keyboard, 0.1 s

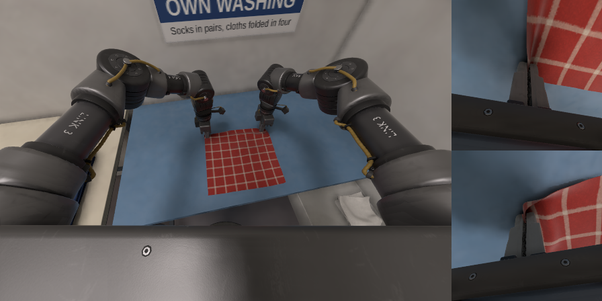R 187 602 522, 0 100 -3, 14 -3 -99, 2. L -95 602 483, 0 100 -3, 13 -3 -99, 2. Base. Head 0 57. Camera 1416, 0 84 54, 100 0 0

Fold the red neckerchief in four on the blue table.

R> d1 r5 s3 z2 L> r5 s3
